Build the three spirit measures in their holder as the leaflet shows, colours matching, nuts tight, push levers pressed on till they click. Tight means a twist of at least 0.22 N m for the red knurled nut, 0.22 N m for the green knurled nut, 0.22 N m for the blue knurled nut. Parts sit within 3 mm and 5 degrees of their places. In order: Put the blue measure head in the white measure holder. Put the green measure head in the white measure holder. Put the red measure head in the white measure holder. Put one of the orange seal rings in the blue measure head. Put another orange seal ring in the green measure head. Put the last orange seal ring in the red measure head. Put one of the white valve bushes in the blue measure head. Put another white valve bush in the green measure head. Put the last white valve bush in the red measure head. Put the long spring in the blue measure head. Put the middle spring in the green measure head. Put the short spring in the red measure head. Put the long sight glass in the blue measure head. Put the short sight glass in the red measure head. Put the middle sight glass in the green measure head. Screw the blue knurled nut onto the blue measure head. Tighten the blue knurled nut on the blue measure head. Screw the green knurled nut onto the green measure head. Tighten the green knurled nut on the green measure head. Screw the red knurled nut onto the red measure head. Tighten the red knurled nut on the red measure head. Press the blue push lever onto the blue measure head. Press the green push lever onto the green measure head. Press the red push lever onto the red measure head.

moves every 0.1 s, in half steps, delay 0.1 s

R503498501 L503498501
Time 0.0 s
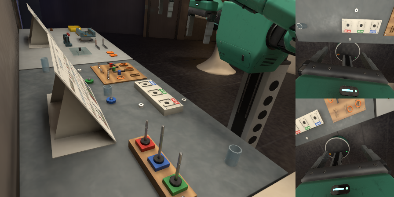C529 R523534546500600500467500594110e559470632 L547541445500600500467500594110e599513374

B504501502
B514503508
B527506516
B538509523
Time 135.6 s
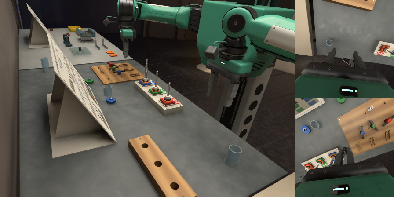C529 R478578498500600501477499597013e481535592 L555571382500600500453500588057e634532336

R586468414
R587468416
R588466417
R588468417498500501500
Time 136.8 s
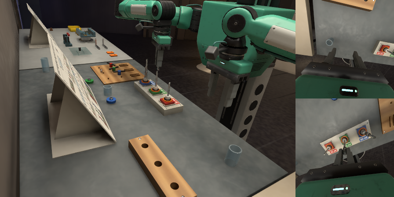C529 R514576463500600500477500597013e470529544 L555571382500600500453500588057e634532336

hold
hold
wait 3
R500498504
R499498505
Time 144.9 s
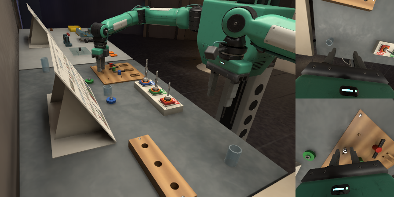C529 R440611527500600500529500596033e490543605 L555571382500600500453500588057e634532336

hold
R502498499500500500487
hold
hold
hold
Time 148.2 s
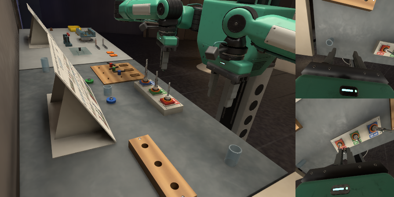C529 R521572446500600501478499598013e472529527 L555571382500600500453500588057e634532336

R526542477
R510538494
R503522501
hold
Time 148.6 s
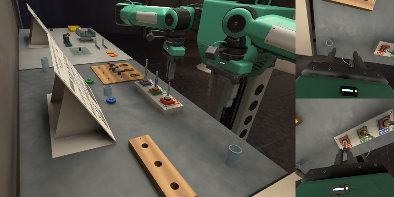C529 R525580441500600500477500597013e474533518 L555571382500600500453500588057e634532336

hold
R502498503
hold
hold
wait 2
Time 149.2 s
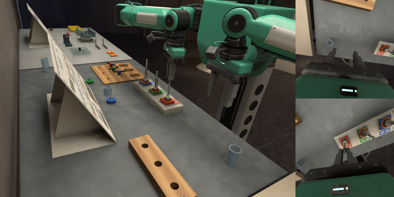C529 R526581441500600500477500597013e474533518 L555571382500600500453500588057e634532336

hold
R500500504
hold
R500498504
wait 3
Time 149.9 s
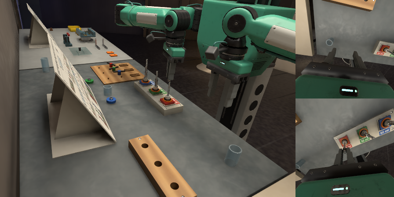C529 R525581441500600500477500597013e474533518 L555571382500600500453500588057e634532336

R501502502
R504504502
R505504501
R504504502
R501504502
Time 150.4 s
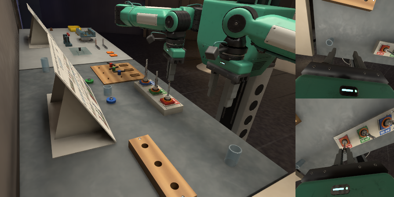C529 R526581441500600500477500597013e474534518 L555571382500600500453500588057e634532336

R501502502
R501502502
R502504503
R502506503
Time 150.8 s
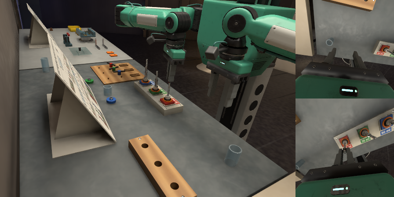C529 R526582441500600500477500597013e474534518 L555571382500600500453500588057e634532336

R499506503
hold
R501500502
hold
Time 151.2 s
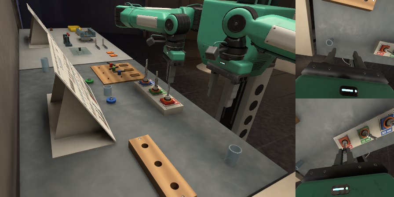C529 R526584441500600500477500597013e474535518 L555571382500600500453500588057e634532336

hold
R499514503
R500530504
R502548503
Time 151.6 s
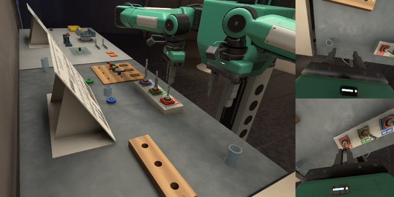C529 R526585441500600500477500597013e474536518 L555571382500600500453500588057e634532336

R502556503
R501546502
R501528502
R502512503
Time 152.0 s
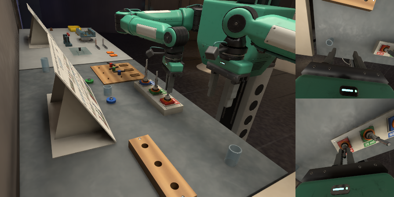C529 R526595441500600500477500597013e474542518 L555571382500600500453500588057e634532336

R502502503500498500515
R501498502500498500512
R501498502500500500500
hold
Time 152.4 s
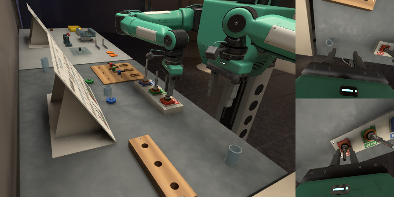C529 R526597441500600500477500597026e474543518 L555571382500600500453500588057e634532336

hold
hold
R499482503
R499460503
R501432502
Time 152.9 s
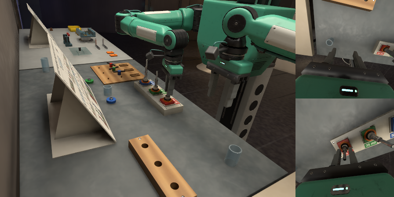C529 R526596441500600500477500597025e474542518 L555571382500600500453500588057e634532336

R499410503
R487402510
R470410520500500500532
R440440536498502501500
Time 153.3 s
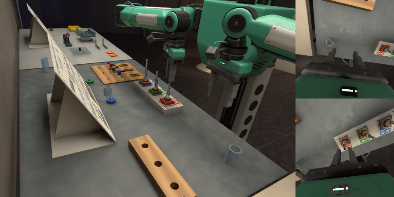C529 R525579441500600500477500597025e474533519 L555571382500600500453500588057e634532336

R410474549499504503500
R392500557500504504500
R384510559500504507500e490502597
R384514559500506507500
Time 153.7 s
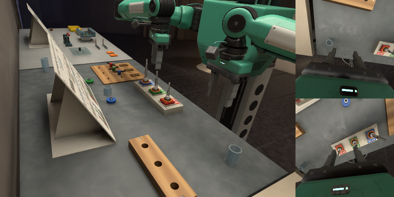C529 R508571450498600499479500598057e471529534 L555571382500600500453500588057e634532336

R389510559498506508500
R388512562498506508500
R386514563499506510500
R386512558499506510500
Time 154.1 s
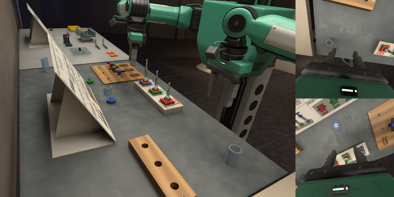C529 R483574462493600498483500598057e470531554 L555571382499600500453500588057e634532336

R388512557499506510500
R388514555499508510500
R387518556499508510500
R387514556500508512500e509498534
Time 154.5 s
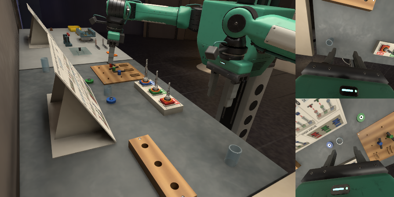C529 R458578474486599498488500599057e472533568 L555571382500600500453500588057e634532336

R383510558500506512500
R384508559500506512500
R390512561499508510500
R385512561499508510500
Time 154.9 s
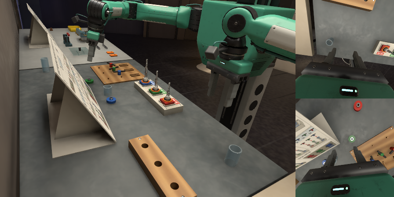C529 R434581486480598499492500600057e474534575 L555571382500600500453500588057e634532336

R386512558499506510500
R388512557499506510500
R392512557499506510500
R392510557499506510500
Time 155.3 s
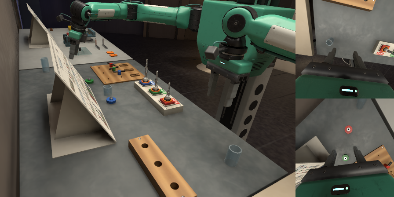C529 R409584499474596500498500600057e475535577 L555571382500600500453500588057e634532336

R391510555501506509500
R391512555501504509500
R391512555500504507500
R399508553
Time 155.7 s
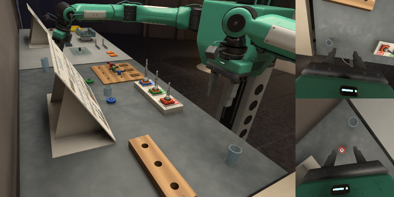C529 R385587511468595501501500600057e473537572 L555571382500600500453500588057e634532336

R411504546500502504500
R438502532
R462500518
R483496507
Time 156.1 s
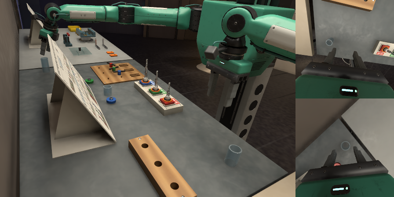C529 R366589522467594501503500600057e471538558 L555571382500600500453500588057e634532336

hold
hold
hold
hold
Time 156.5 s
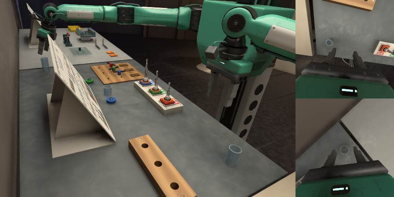C529 R364589523466594501503500600057e470537554 L555571382500600500453500588057e634532336

hold
R503498498
R505498497
hold
R505498501
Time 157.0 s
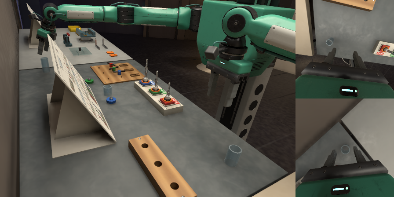C529 R364589522466594501503500600057e470537554 L555571382500600500453500588057e634532336

hold
hold
R502514499
R502530499
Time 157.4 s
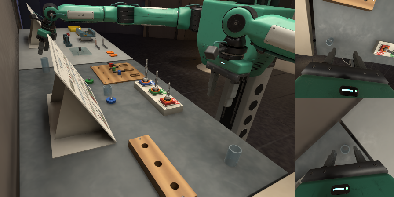C529 R364589522466594501503500600057e470537554 L555571382500600500453500588057e634532336

R502542499
R502542503
R505538504
R504528502
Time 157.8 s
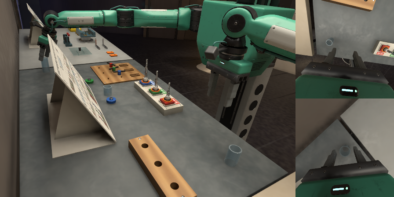C529 R364598522466594501503500600057e470541553 L555571382500600500453500588057e634532336

R504516502
hold
hold
R503496501498498501487
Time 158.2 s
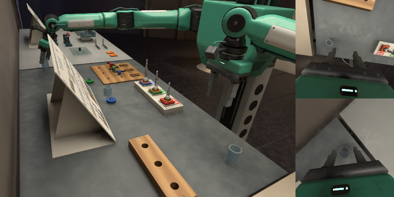C529 R364601522466594501503500600057e471543553 L555571382500600500453500588057e634532336

hold
R505498501500500500500
hold
hold
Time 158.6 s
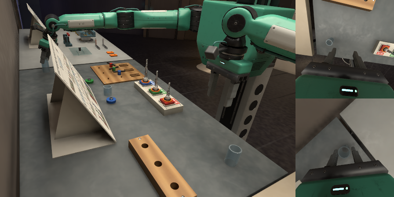C529 R364601522466594501503500600044e471544553 L555571382500600500453500588057e634532336

R503496501
R503496501500500500460
R503496501500500500460
R503498501500500500463
hold
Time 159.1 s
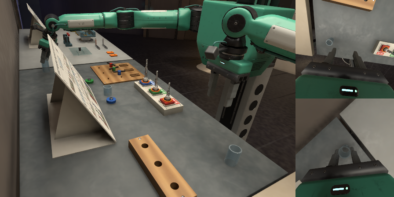C529 R364601522466594501503500600036e471543553 L555571382500600500453500588057e634532336

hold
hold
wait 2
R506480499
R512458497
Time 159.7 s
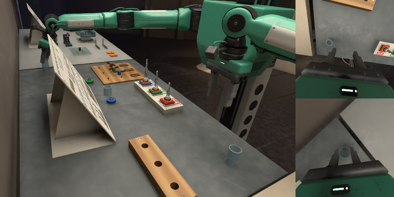C529 R364601522466594501503500600036e471543552 L555571382500600500453500588057e634532336

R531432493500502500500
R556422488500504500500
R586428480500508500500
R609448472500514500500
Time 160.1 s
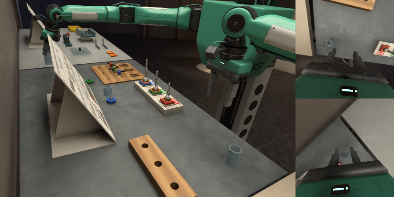C529 R371587520465594502505500600036e471538563 L555571382500600500453500588057e634532336

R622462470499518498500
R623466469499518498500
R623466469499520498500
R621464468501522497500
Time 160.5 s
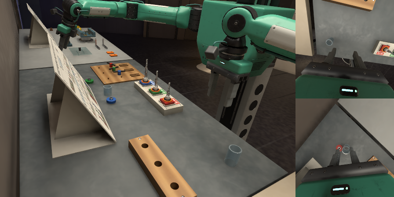C529 R396579513465594506517500599021e476534580 L555571382500600500453500588057e634532336

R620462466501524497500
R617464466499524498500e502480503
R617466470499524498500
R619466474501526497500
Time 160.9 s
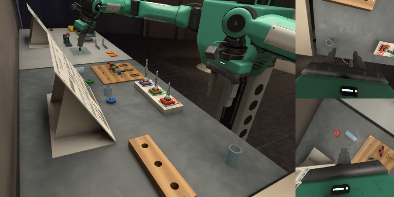C529 R421571506466594511534501594000e478531585 L555571382500600500453500588057e634532336

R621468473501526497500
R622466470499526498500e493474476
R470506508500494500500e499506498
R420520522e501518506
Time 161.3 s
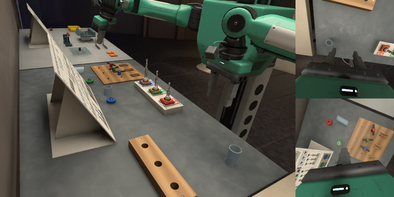C529 R444565501469594516548501588000e477527583 L555571382500600500453500588057e634532336

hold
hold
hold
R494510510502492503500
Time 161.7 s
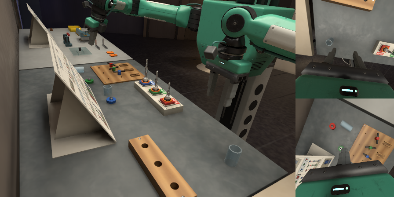C529 R433568504468594515542500591000e478529584 L555571383500600500453500588057e634532336

R480528526503480505540
R463552543503458512540
R449568556502436520540
R444576559503424524525
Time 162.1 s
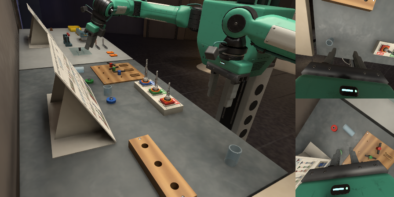C529 R427576510460591508521500598040e480531591 L555571382500600500453500588057e634532336

R443578557502420527500
R446576553497434523500
R450572553496454516500
R464552542498474508500
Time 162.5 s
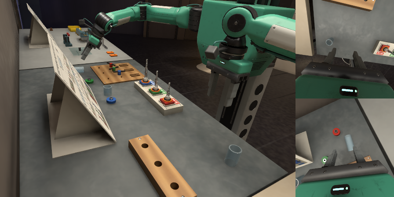C529 R415593521447583484471500596055e492538608 L555571383500600500453500588057e634532336

R480530526
R491514512
hold
hold
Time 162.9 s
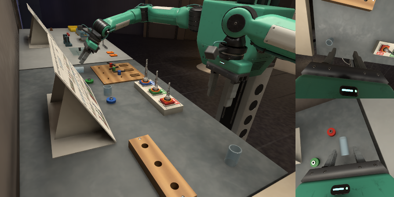C529 R411599526447582480464499593055e495540612 L555571382500600500453500588057e634532336

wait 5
R501498502
hold
hold
hold
R501514495
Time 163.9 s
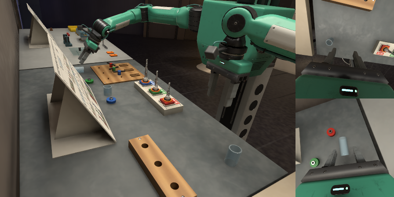C529 R411599527447582480464499593055e495540612 L555571383500600500453500588057e634532336

R501530490498500501500
R500542493e491508489
R500546500e491504489
R502542499e491506489
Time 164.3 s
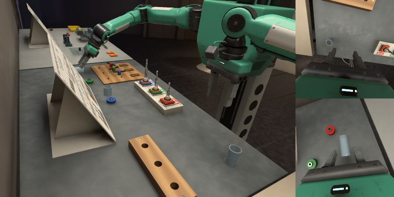C529 R410606525446582479464500593055e494542611 L555571382500600500453500588057e634532336

R503534498e495514491
R503518498e497512495
Re498504497
hold
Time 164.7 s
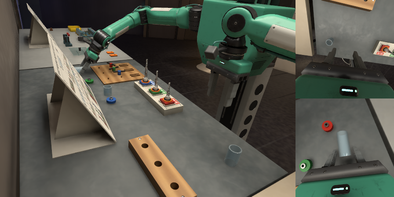C529 R411613525446582479464500593055e493543610 L555571383500600500453500588057e634531336

R503498501500500500489
hold
hold
hold
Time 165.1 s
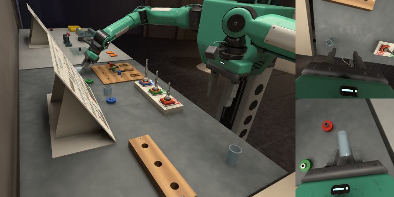C529 R411613525446582479464500593044e493543610 L555571383500600500453500588057e634531336

R502496499500500500460
R502496499500500500460
R501498502500500500490
R501498502500500500490
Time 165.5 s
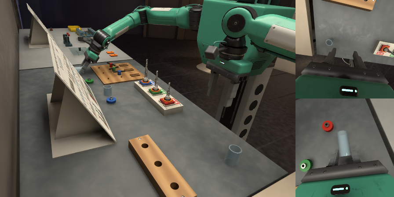C529 R411613525447582479464500593037e493543609 L555571382500600500453500588057e634531336

R503498501500500500490
hold
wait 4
R503480501
R503458501
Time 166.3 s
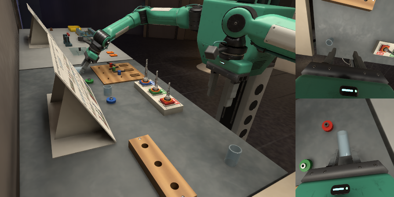C529 R411613525447582479464500593037e493543610 L555571382500600500453500588057e634531336

R510426497
R523408491501500497500
R551408477505502485500
R583424463512502470500
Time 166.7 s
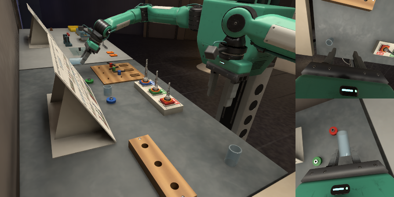C529 R414597524448583480464500593037e494540612 L555571383500600500453500588057e634531336

R606436451517504455500e465470456 Le498500501
R620444447521504446500
R624444447522506438500
R628444450522506431500
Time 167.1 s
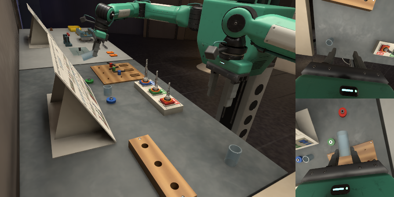C529 R436584514478597492467500594037e489534605 L555571382500600500453500588057e634531336

R628442450524506427500e452472415
R630440449523506426500
R630436449523506426500e462476413
R631432450522506427500e470474422
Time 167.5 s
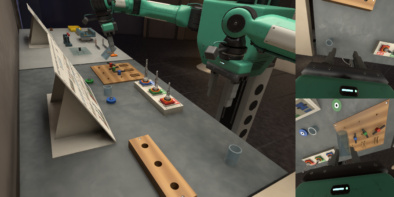C529 R463572503528596508471500596037e480529589 L555571382500600500453500588057e634531336

R626432453518506431500e477480434
R623434453516506437500e482496446
R618438451514506445500e483502445
R605446449511504456500e486504448
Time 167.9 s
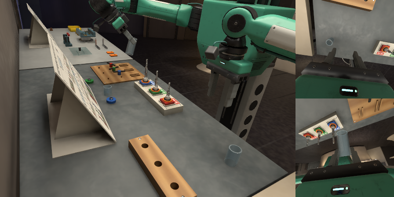C529 R489558493568571518475500597037e475525575 L555571382500600500453500588057e634531336

R584476457507504473500e489510462
R559508470502502487500e493514476
R531528486e495516484
R511530496e498514497
